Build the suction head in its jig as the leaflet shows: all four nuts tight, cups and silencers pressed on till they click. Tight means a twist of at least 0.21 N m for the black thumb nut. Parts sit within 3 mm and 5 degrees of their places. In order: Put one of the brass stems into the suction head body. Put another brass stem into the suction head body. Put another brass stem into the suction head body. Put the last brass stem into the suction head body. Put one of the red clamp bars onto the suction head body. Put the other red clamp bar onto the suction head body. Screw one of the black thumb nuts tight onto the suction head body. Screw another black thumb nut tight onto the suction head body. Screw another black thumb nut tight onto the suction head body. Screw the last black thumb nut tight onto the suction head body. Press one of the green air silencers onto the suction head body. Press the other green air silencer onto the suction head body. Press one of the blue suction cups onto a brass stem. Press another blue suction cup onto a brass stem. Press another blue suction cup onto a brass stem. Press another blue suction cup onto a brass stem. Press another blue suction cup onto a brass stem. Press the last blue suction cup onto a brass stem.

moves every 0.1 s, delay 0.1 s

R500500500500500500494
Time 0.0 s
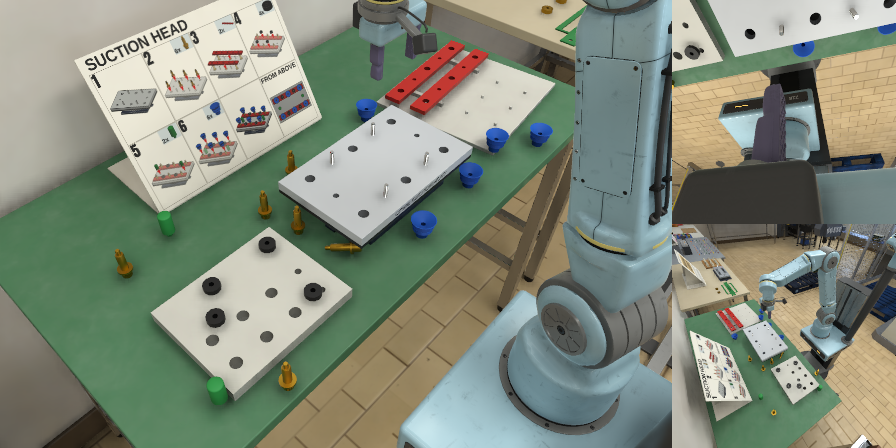C547 R514621435500600500567500574072e563548373

R494500503500501500500
R484501509500503500481
R472504516500506500500
R462508521500509500475
R458515523500511500500
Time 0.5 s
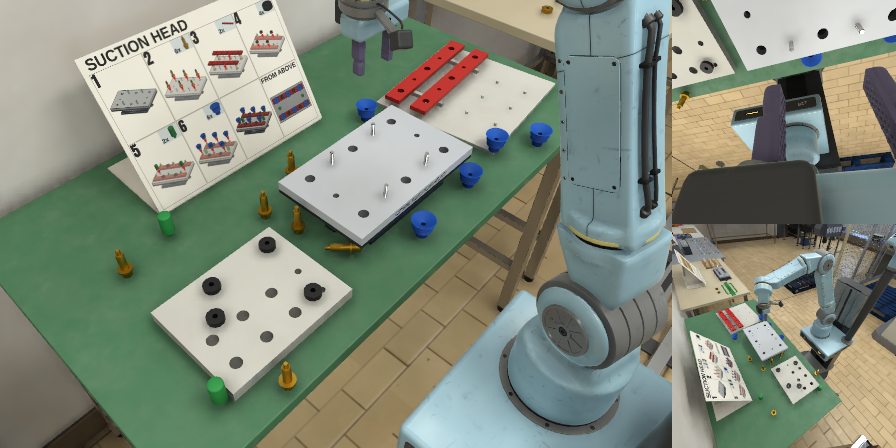C547 R505622440500600500572500569050e559550378

R459523522500512500485
R464531520500513500500
R470538517500513501500
R475543514500512501500
R479545512501510500500
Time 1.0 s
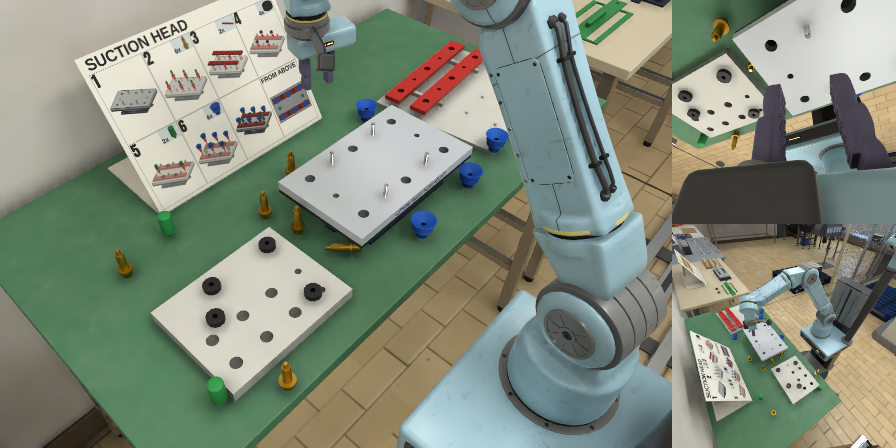C547 R486638451500600499586500551030e542562393

R481548511501509500500
R483548510500508501500
R484548509500508501500
R485548508500509500500
R488541506500508500500
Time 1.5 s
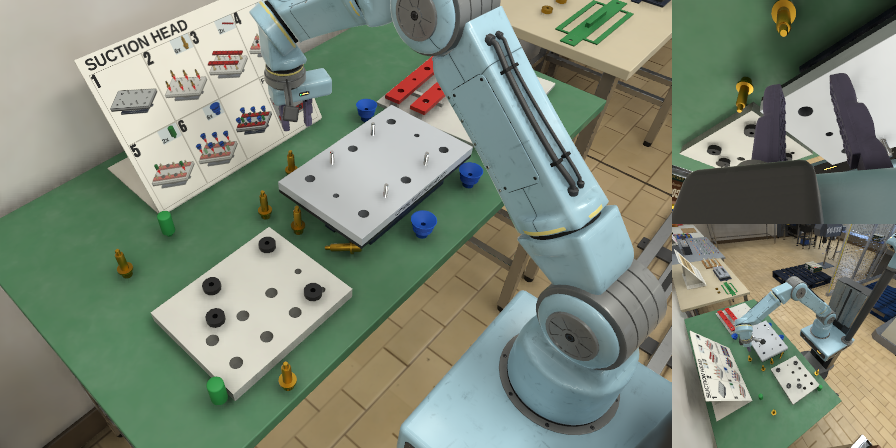C547 R476664456500600500593500536030e529576403

R493531504501505500500
R498518502
R500507500
hold
hold
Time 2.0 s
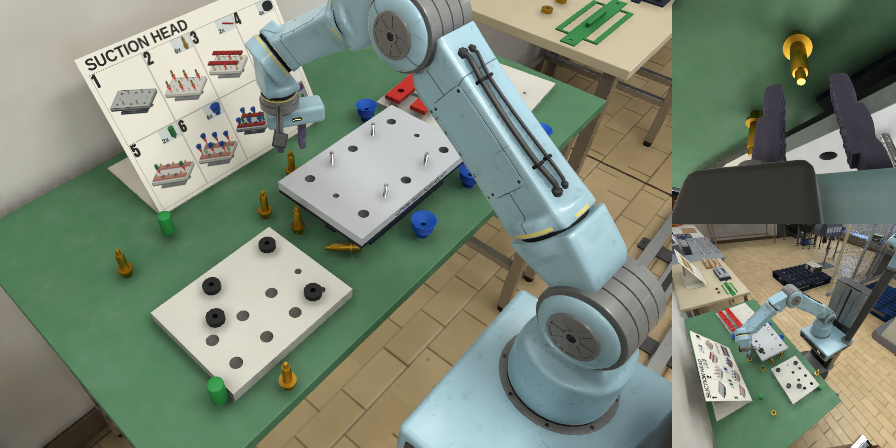C547 R473676457500600500595500530030e523584407

R500500500
R501507501
R502515502499500501500
R502520501
R501519500500500500493
R500516500
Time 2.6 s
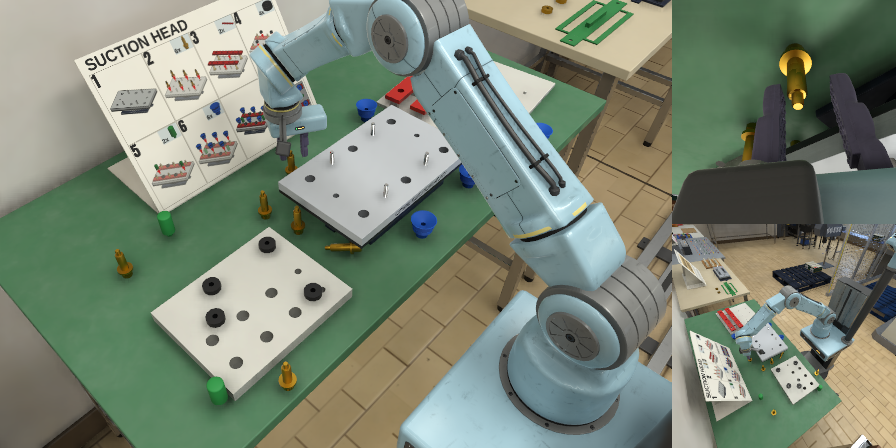C547 R474682458500600499595501530030e523586409

R501512501
hold
hold
hold
R500500500500500500477
hold
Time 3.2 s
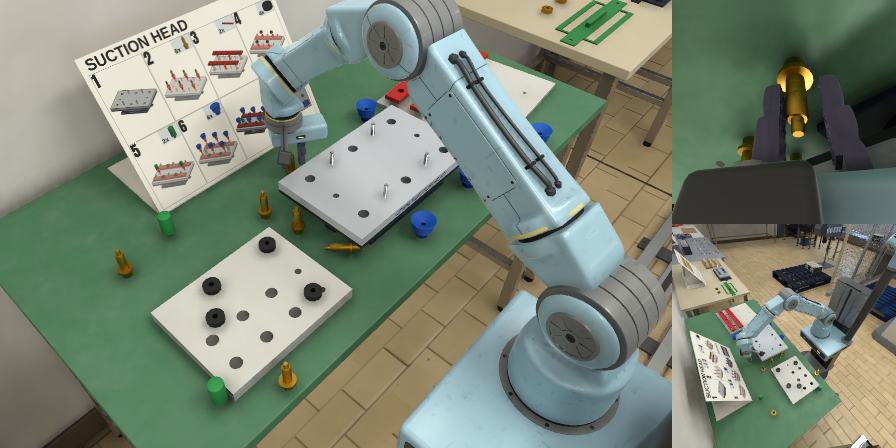C547 R474686458500600500595500530023e522589410

hold
hold
hold
hold
R500495499
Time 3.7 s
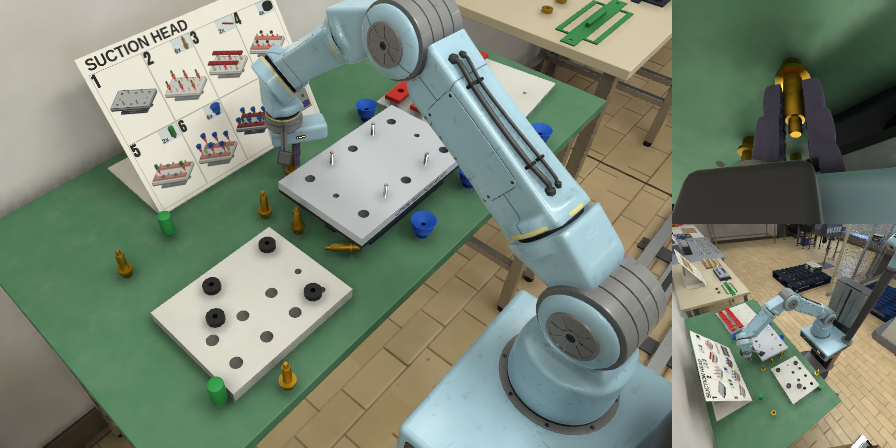C547 R474686458500600500595500530013e522589410

R500484499
R500471500
R500459501
R505454502
R512453504
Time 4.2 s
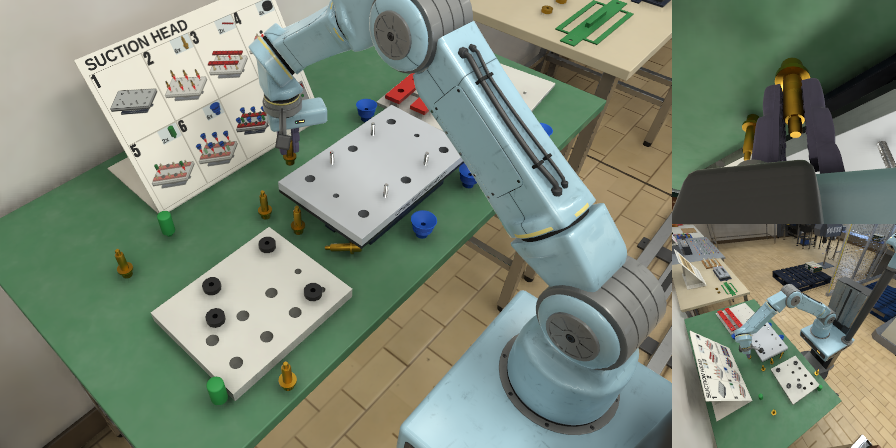C547 R474675458500600500595500530012e524583407

R523463509
R536479514
R545492518
R548497520
R548500519
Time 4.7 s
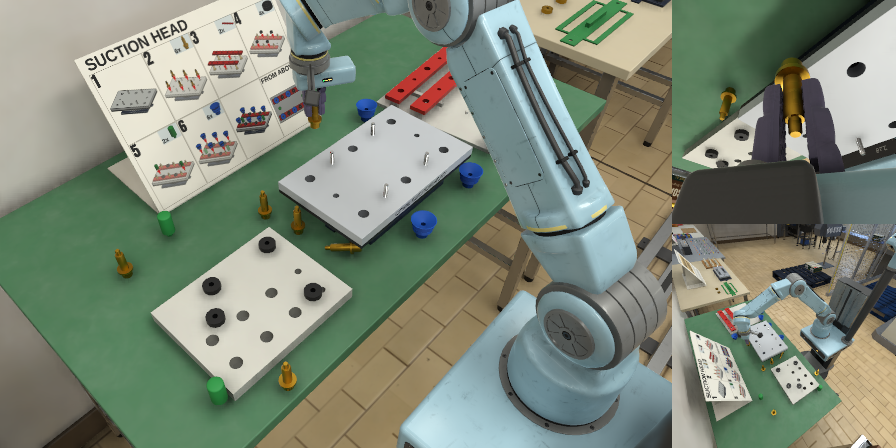C547 R489659464500600500595500530012e536573405

R549501520
R548503519e526496510
R546506519e525499511
R541509516
R528511511
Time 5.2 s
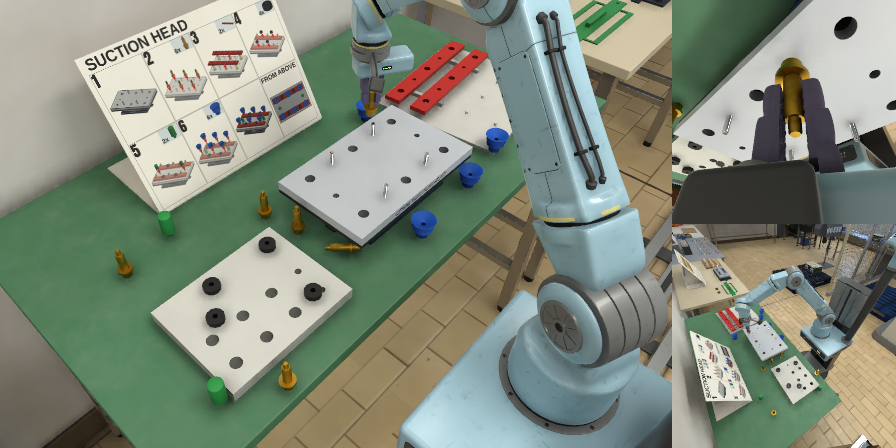C547 R513660474500600500595500530012e549571411

R516510507
hold
hold
R500499500
hold
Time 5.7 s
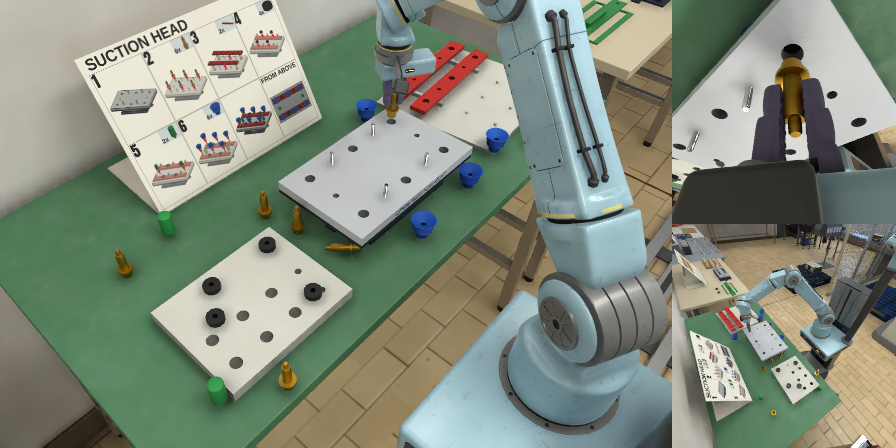C547 R524664478500600499595500530012e553572413

R500503500501500499500
R500509501
R500512501500500499500
R501511501
R500510500
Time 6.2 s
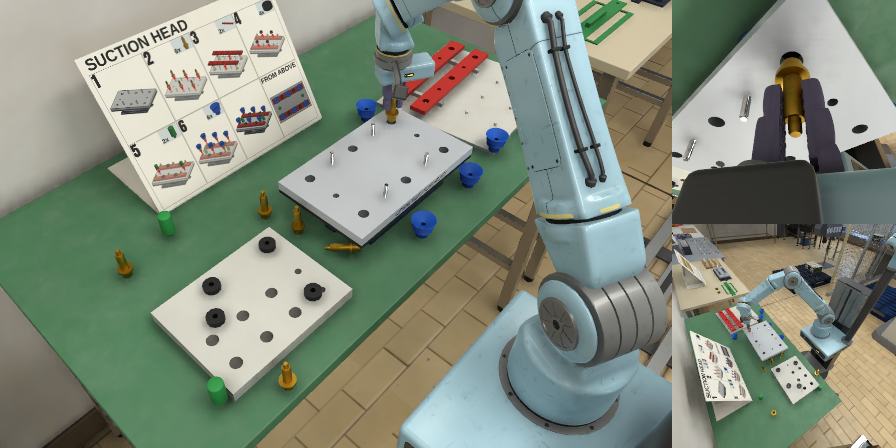C547 R524666478501600500595499530012e552573414

R500512500
R500510500
hold
hold
R500502500500500500514
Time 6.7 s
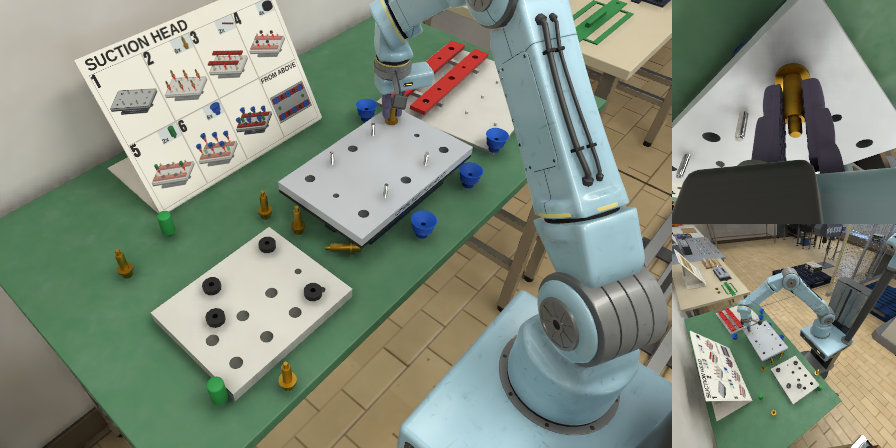C547 R524671479501600500595499530012e551575416

R500502500500500500510
R500501500
hold
R499496500500500500503
R498491499
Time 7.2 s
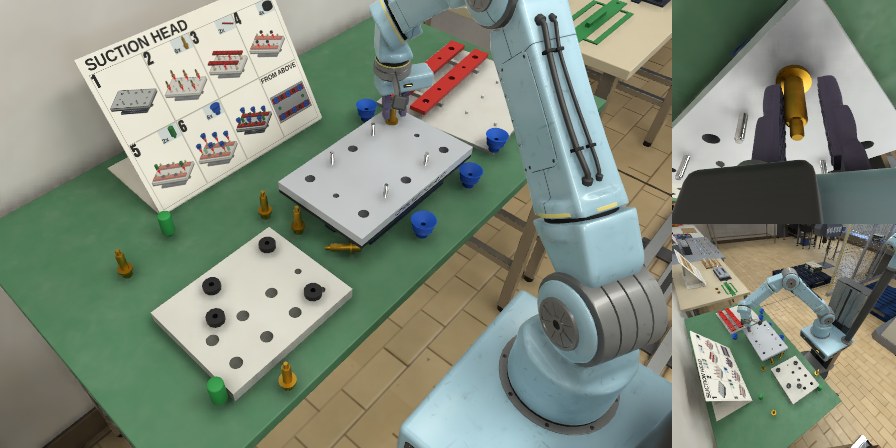C547 R524672479501600500595499530023e551575416

R498483499
R499474500
R496474491
R491482474
R486492460500500500504
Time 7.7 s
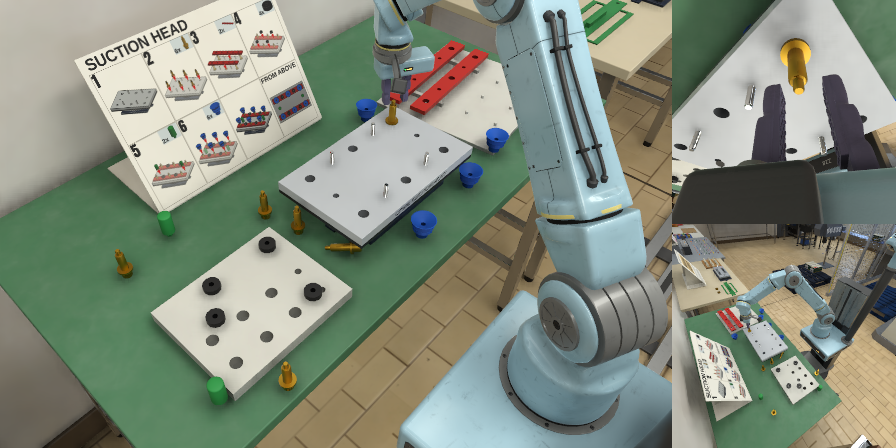C547 R523662477501600500595499530026e552571412

R484500453
R484505450
R483506450
R483506449
R483505450
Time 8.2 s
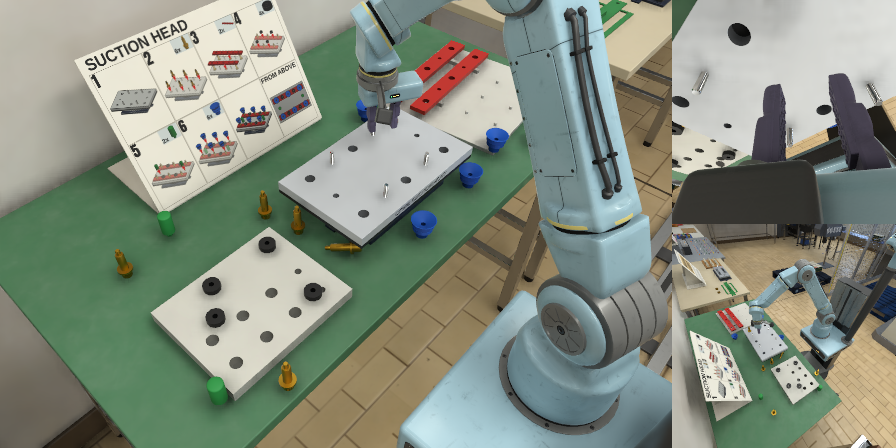C547 R514661452501600501595499530030e550561397

R483505450
R483506450499500500503
R483506450499500500503
R483506450500500500503
R482505449500500500496
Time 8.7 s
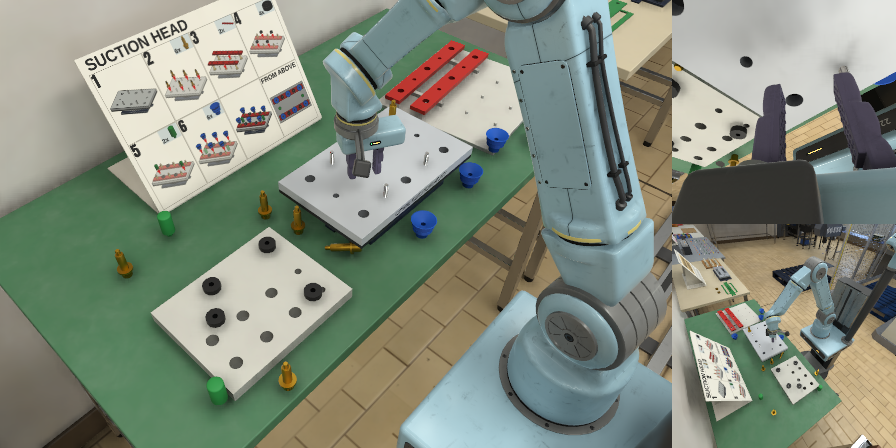C547 R505665424501600500596499530033e546555383

R483505450
R483506451500499500497
R483506451
R483506450
R483505449
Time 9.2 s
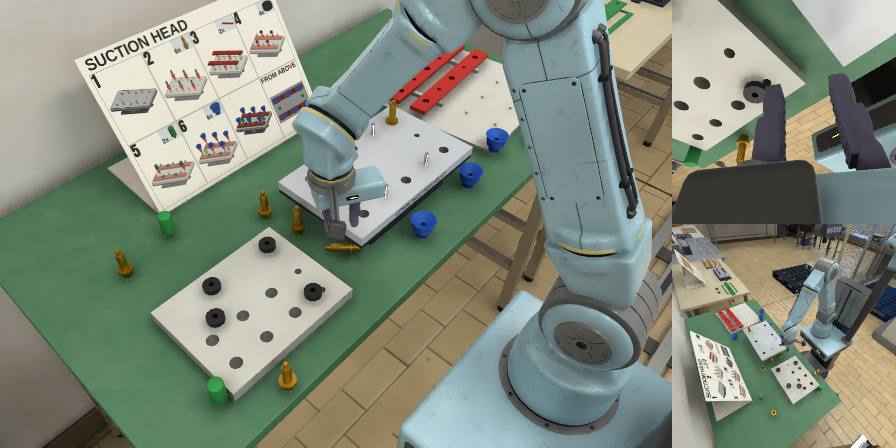C547 R496668397501600501595499530030e542553371

R483505449
R483505449
R483505450
R483505450
R483505451
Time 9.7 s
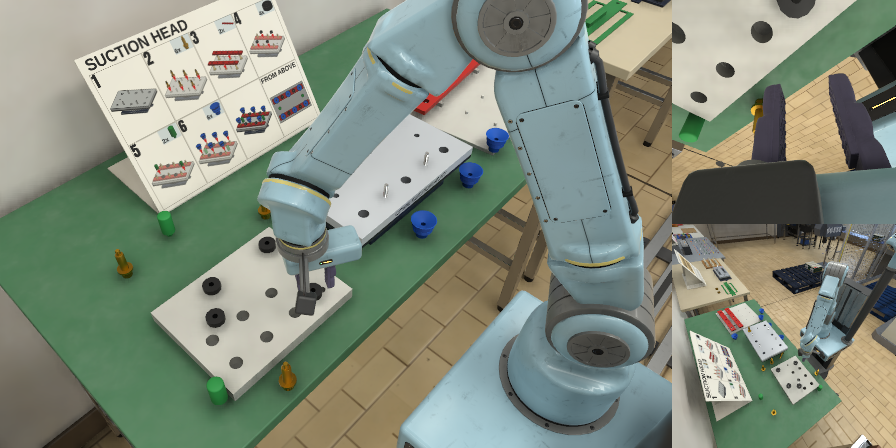C547 R487670369501600501595499530030e535554359

R483504451499500501500
R486507459
R491511472
R495511486
hold
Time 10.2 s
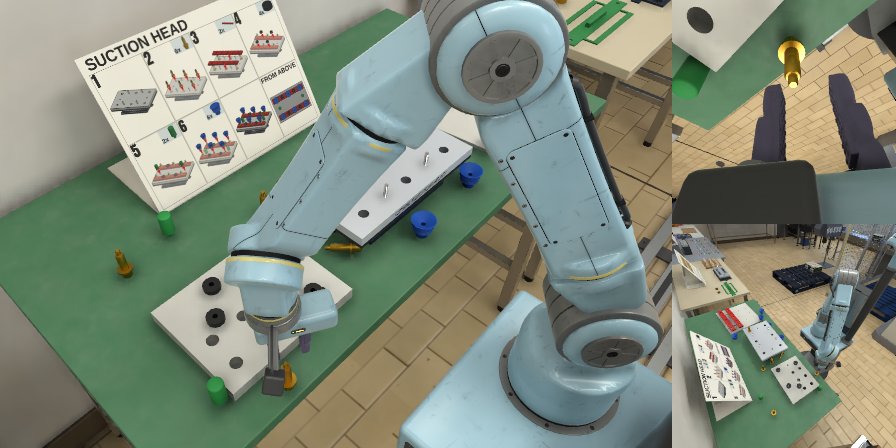C547 R480674346500600500595500530030e528557349

R500501499
hold
R500500500
R500504501
R500511501
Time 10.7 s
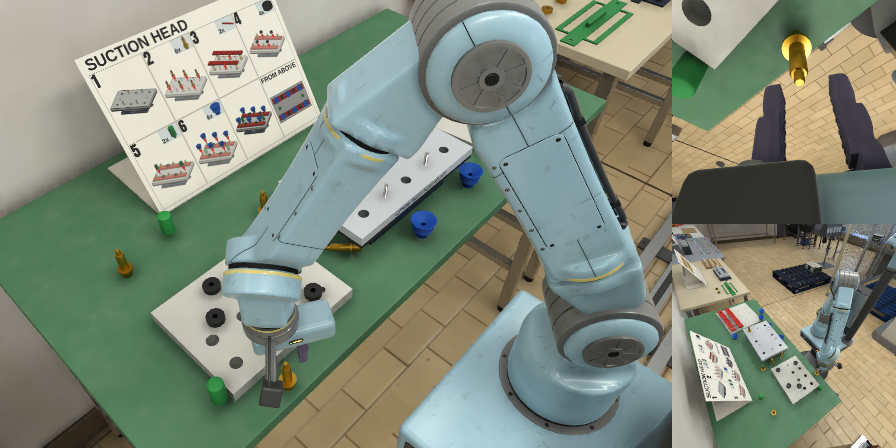C547 R479676344500600500595500530030e526558348

R500517500
R501520500
R502518500500500500493
R502513500
R502508500
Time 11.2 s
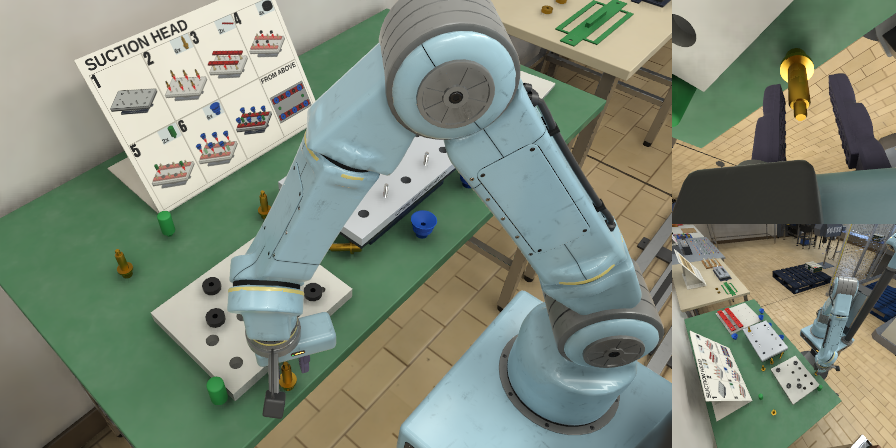C547 R480684345500600500595500530029e520562348

hold
hold
R500500501500500500477
hold
R500500500
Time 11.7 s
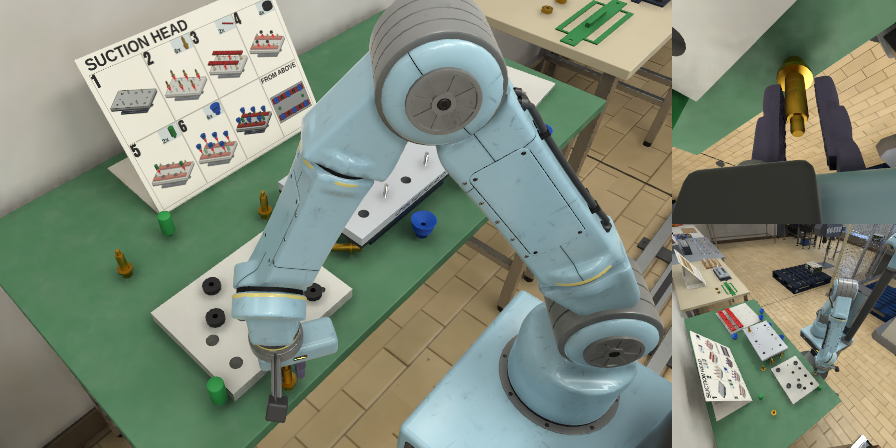C547 R480686345500600500595500530021e519563348

hold
hold
hold
R500498500
R500489500e508494504
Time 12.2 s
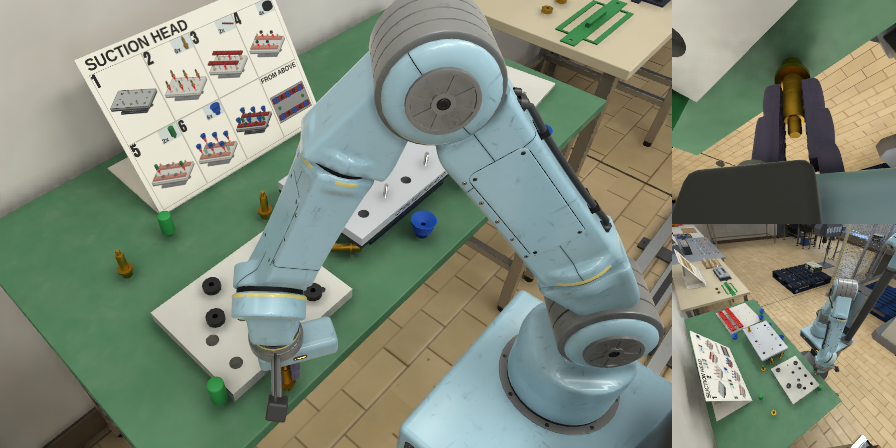C547 R480686345500600500595500530012e519563348

R500478500
R500465500
R500456500
R502452503
R505453509
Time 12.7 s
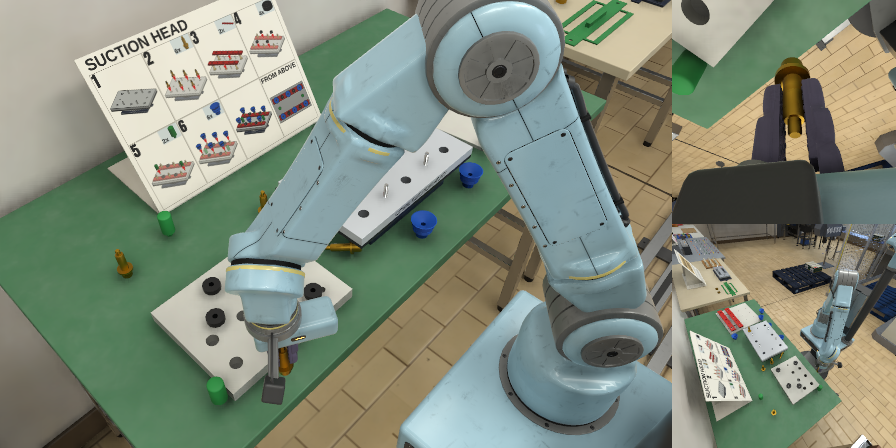C547 R480675345500600500595500530012e530556349

R512464522
R519478535
R522490543
R524497545
R525500546
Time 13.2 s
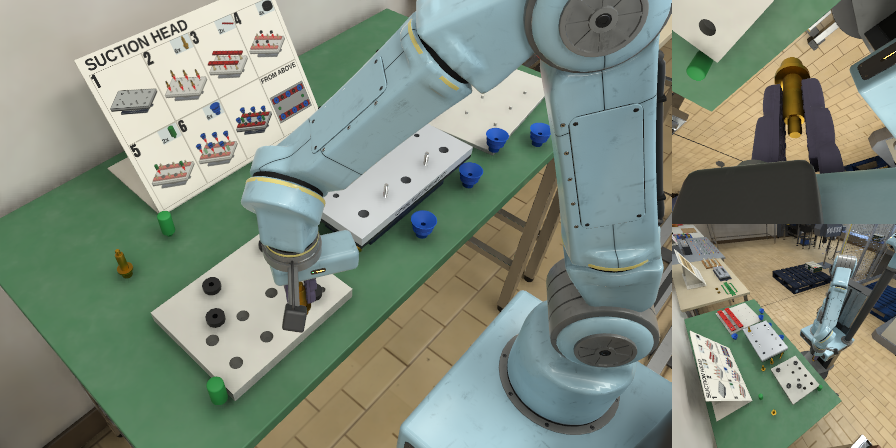C547 R486656356500600500595500530012e547548353

R525500546
R524500545
R524500546
R525500546
R525500545
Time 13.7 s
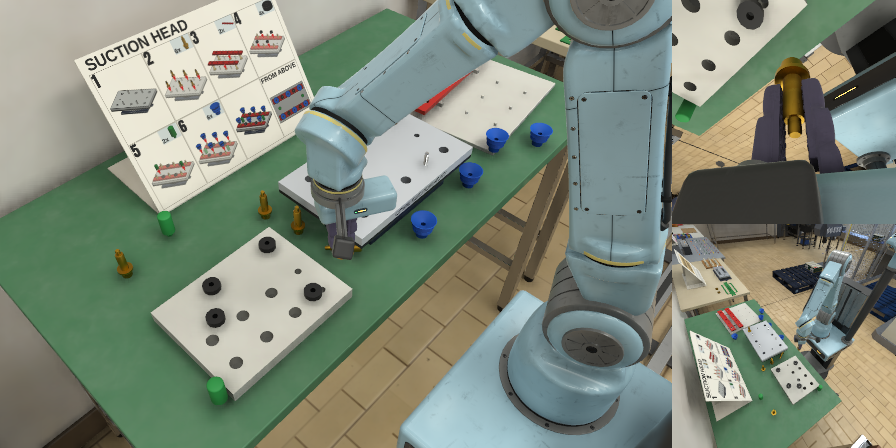C547 R500655384500600499595500530012e554547359

R524500544
R524500545
R524500545
R524500545
R524500546
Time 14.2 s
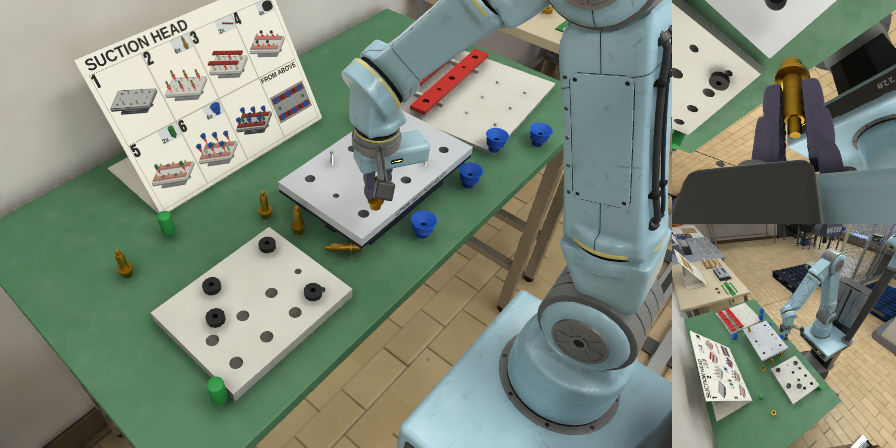C547 R514656409500600499595500530012e556548367

R524500546
R523505544
R521511539
R514518525
R506520510
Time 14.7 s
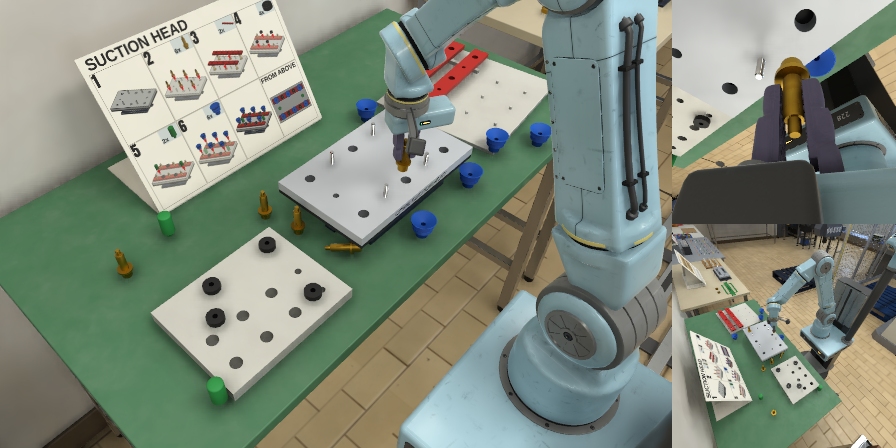C547 R525657431500600499595500530012e555551380

R501514502
hold
hold
hold
R500505500
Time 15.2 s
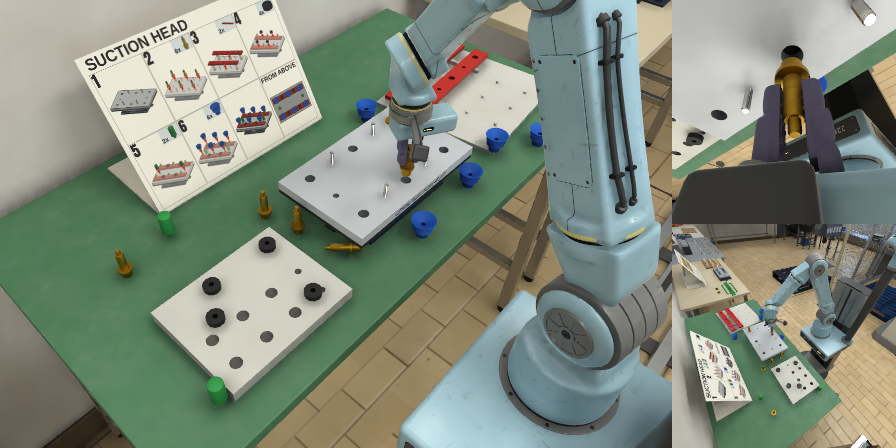C547 R528664436500600500595500530012e553554385

R500511499
R500512500501500500500
R500510500
R500511499
R500512500
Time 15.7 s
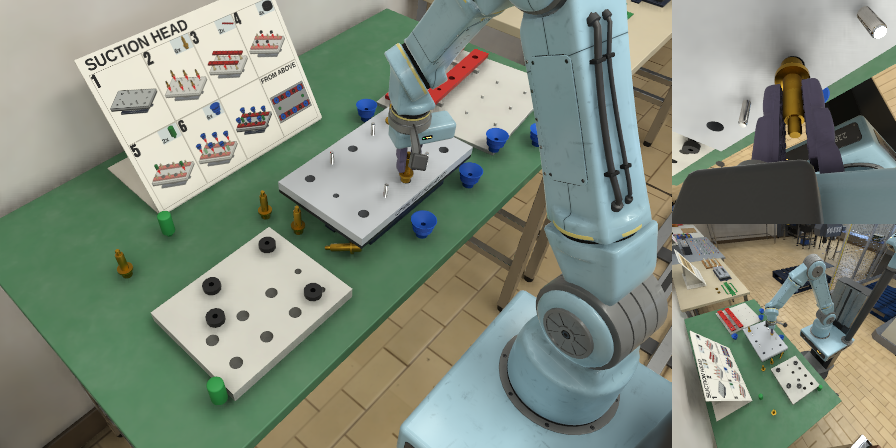C547 R528668436500600501595500530012e551555387

R500507500
hold
hold
R500501500499500500514
R500501500500500500511
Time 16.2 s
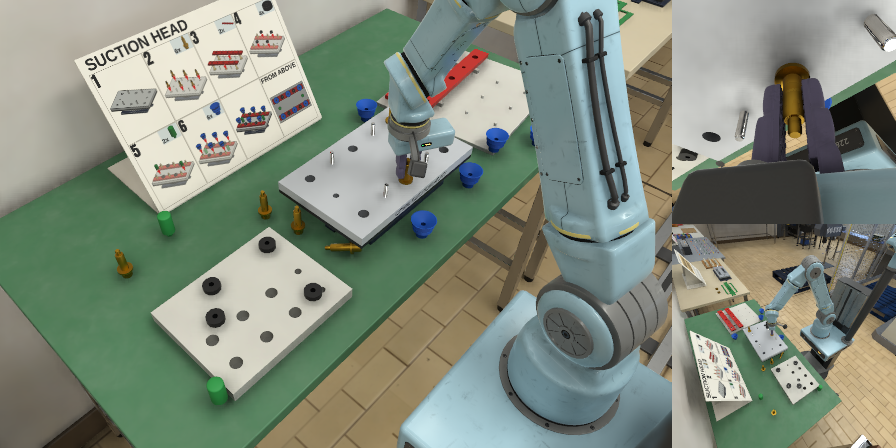C547 R528671435500600501595500530012e550556389

R500501500500500500500
hold
R499497500
R498491499
R498482499
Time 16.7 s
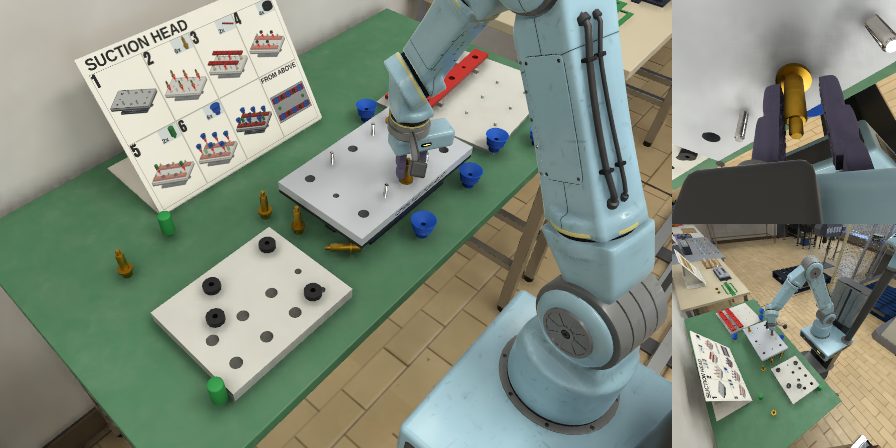C547 R528672435500600500595500530024e550556389

R499473500
R492472499500497500503
R479479498500491500500
R465488496500487500503
R456495495500486500500
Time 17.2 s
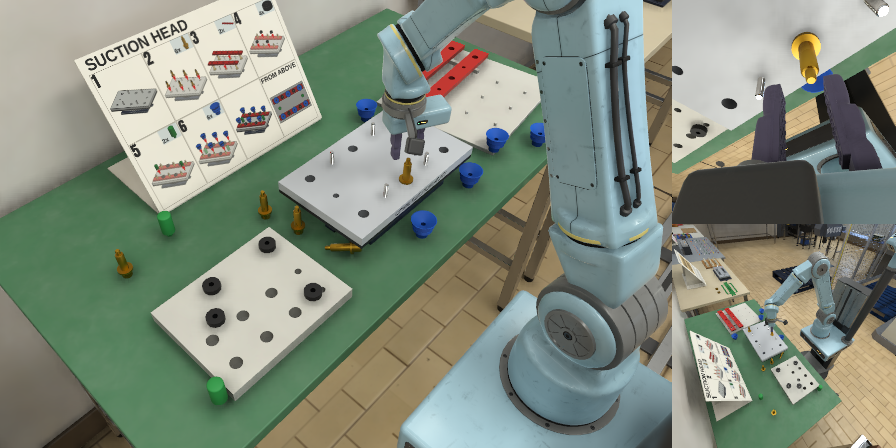C547 R523659435500600500593500536027e553553382

R451499495500486500500
R450501495500487500500
R450500495500487500500
R450499494500486500505
R450500495500486500500
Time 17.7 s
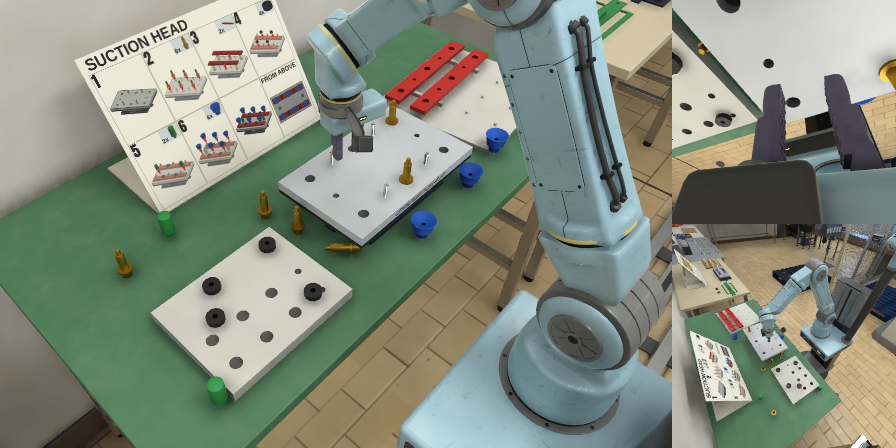C547 R497658432500600500581500559027e542557384

R451500495500486500497
R452504495500486500500
R454510495499485501500
R463521496499484501500
R477533498500484500500
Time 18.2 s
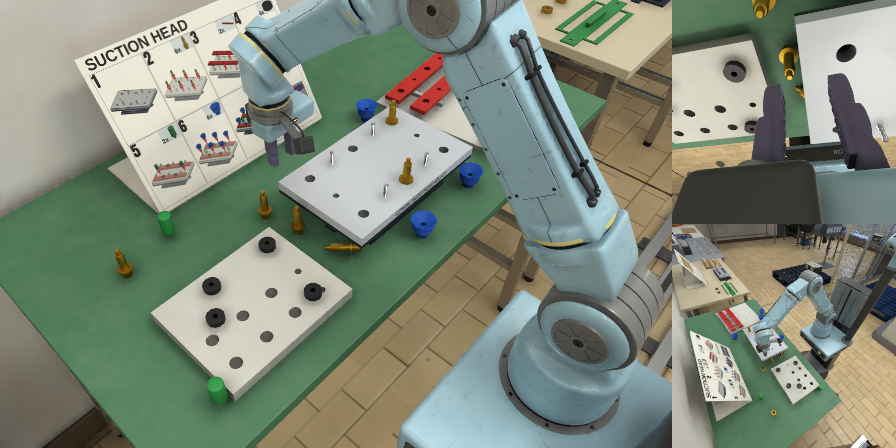C547 R471660429500600500562500579029e528567388

R490536500501488500500
R497531500500493501504
R500519500
R501508500
R500501500500500500497
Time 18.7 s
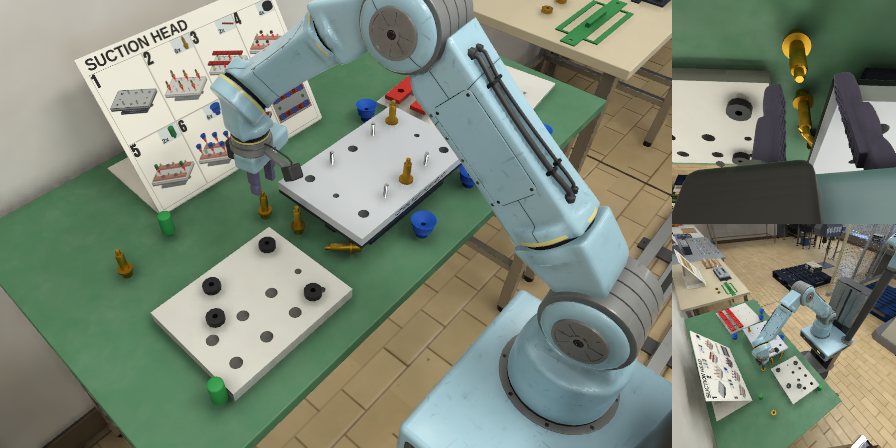C547 R464675428500600499546500589033e520575393

hold
hold
hold
hold
R501507500
R501515500
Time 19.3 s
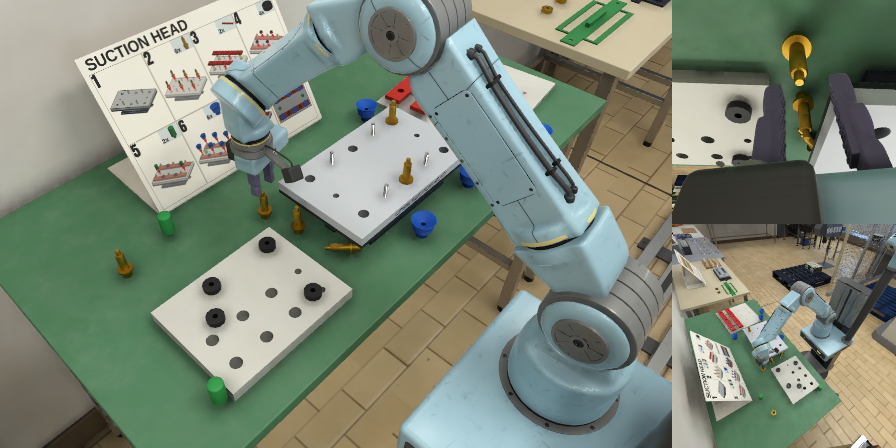C547 R464676428500600499546500589030e520576393

R501520501
R501521501501500500493
R501516501
R501512501
hold
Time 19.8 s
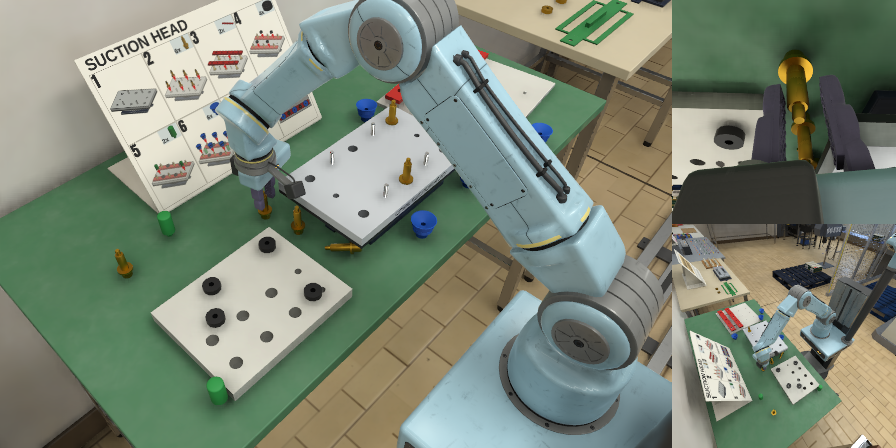C547 R465685428500600500546500589023e517580395

hold
R500500500
R500500500500500500477
hold
hold
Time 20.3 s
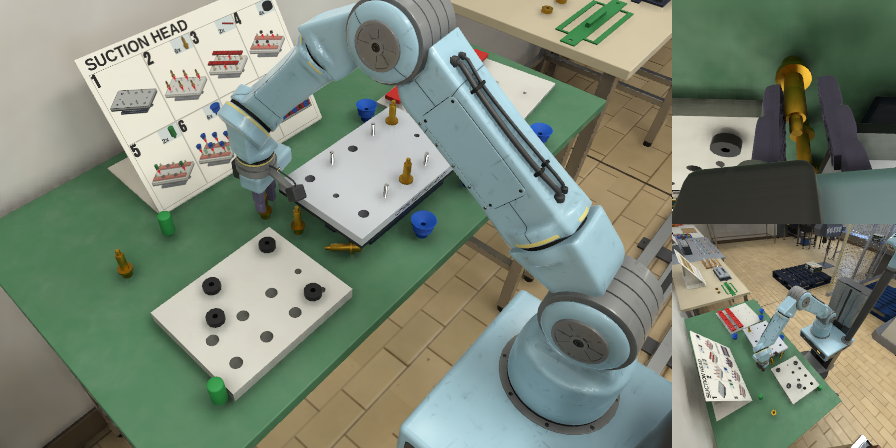C547 R465686429500600500546500589019e517580396

hold
hold
hold
R500494500
R500484500
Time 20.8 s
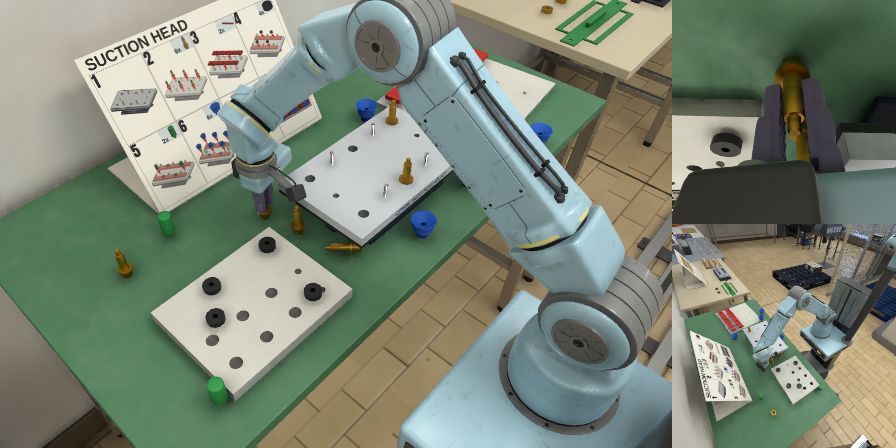C547 R465686429500600500546500589013e517580396

R500471500
R500460500
R502453501
R505451502
R513457508
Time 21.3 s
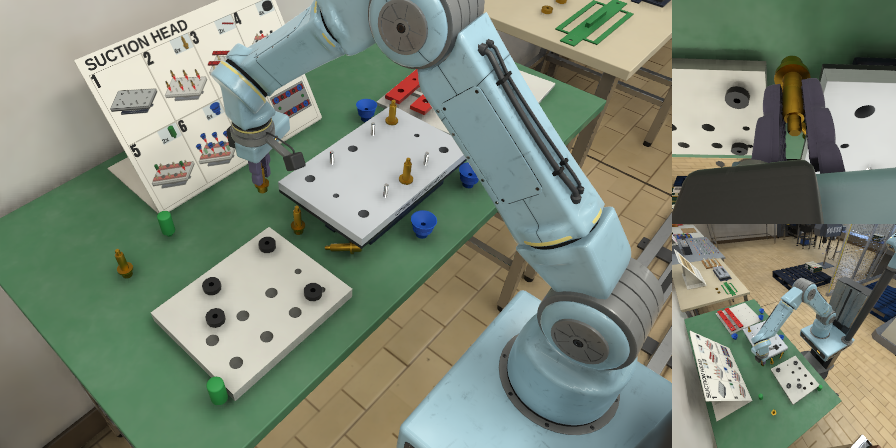C547 R465667429500600501546500589013e522573392

R526471517
R537483526
R542493528
R543499528
R543503529
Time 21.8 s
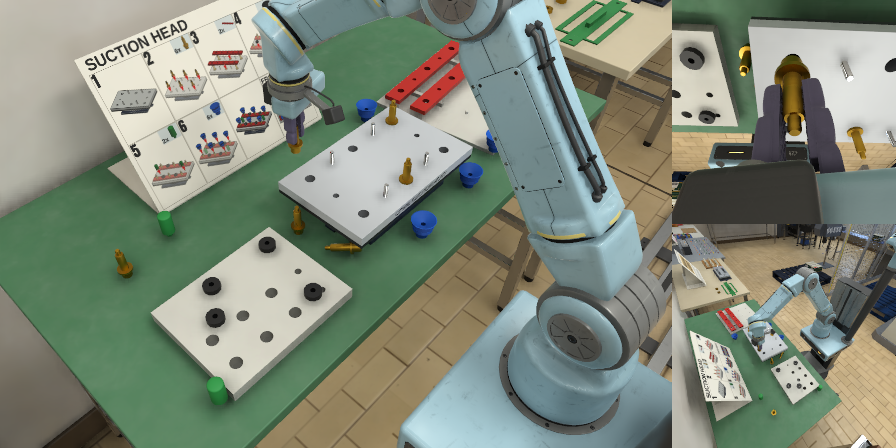C547 R482655440500600500546500589013e535565392

R542506529
R541512528
R534516523
R524517516
R513513509
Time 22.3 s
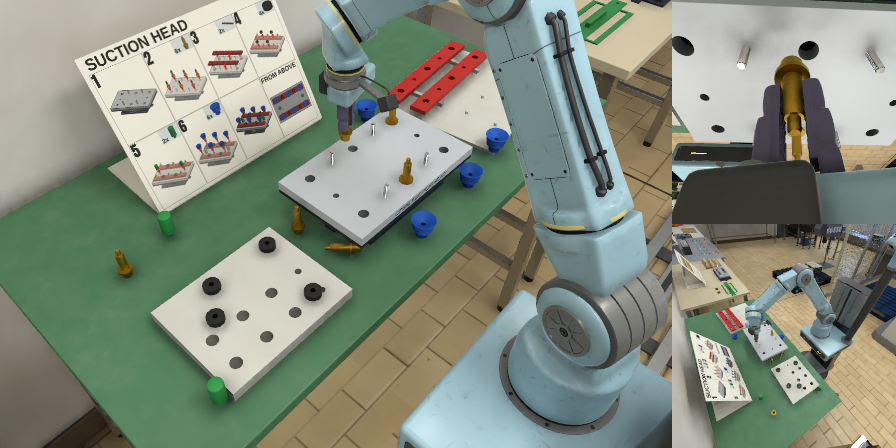C547 R503661455500600500546500589013e544564399

R505507503
hold
hold
R500499500
R500503500499500500500
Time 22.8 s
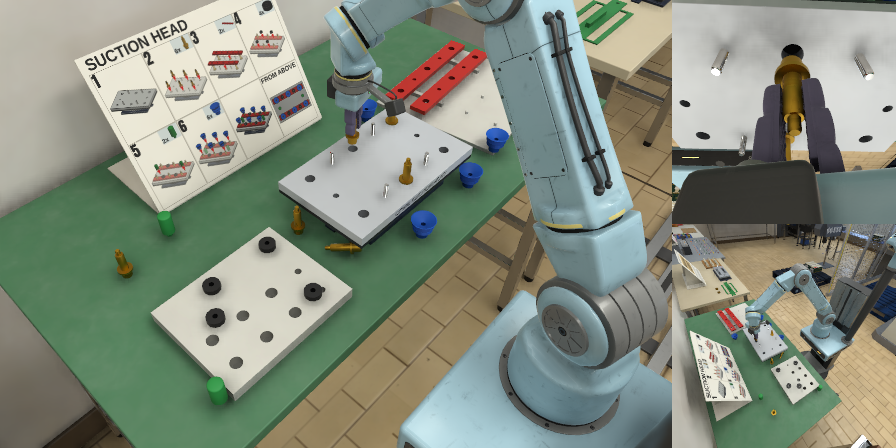C547 R505664456500600500546500589013e545566402

R501508500
R501512501
R500511500
R500511500
R500512500
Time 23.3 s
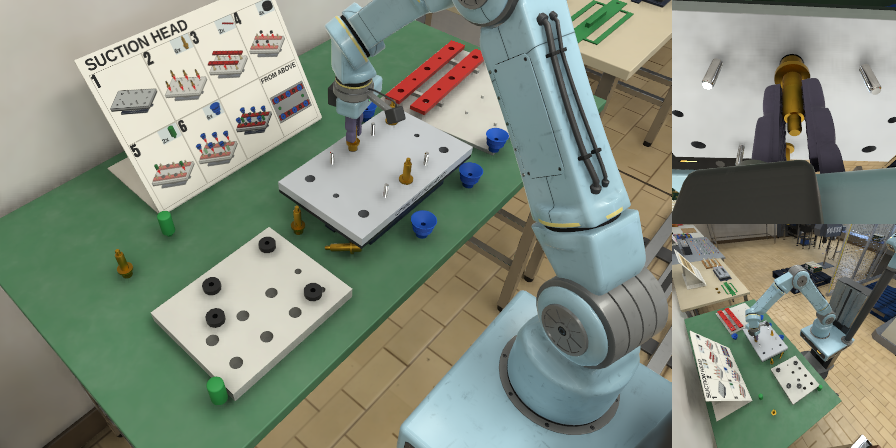C547 R505668456500600499546501589013e544567404

R500509500
R500504500
hold
hold
R500501500500500500514
R500501500500500500510
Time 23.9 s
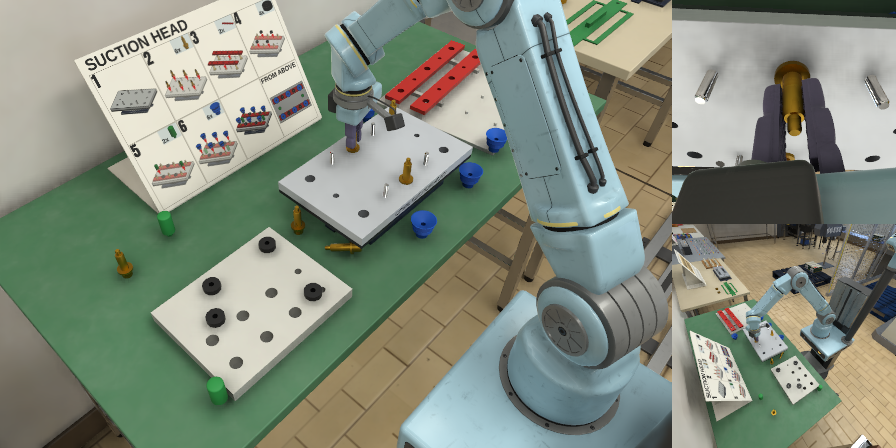C547 R506671456500600500546500589013e543569405

hold
hold
R500497499
R499491498
R499482498
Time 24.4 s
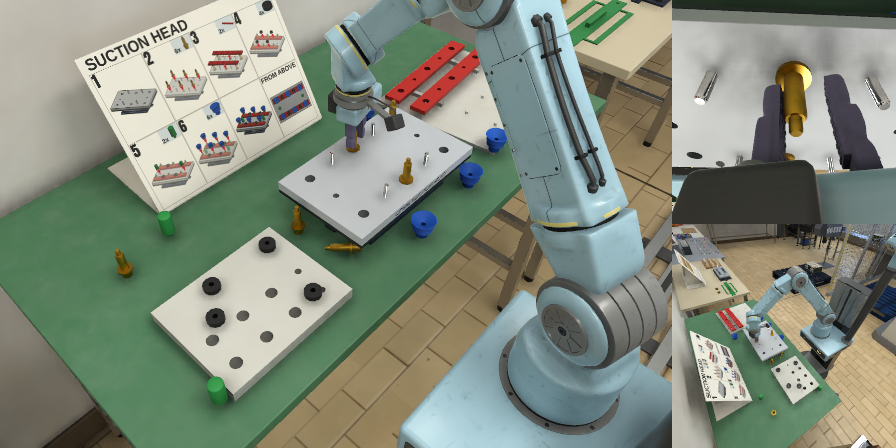C547 R506671456500600500546500589027e543569405

R499473499500500500503
R492472495500500500504
R478479486500500501500
R466488477501500502500
R460495474501500502500
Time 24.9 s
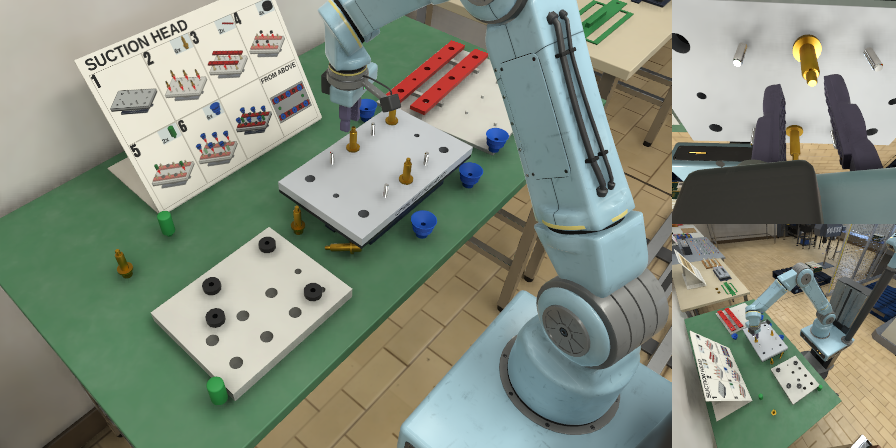C547 R503660454500600500546500589027e544564399

R457499472501500502500
R456501471501500502500
R457500471501500502504
R457500471501500503500
R457500472501500503500
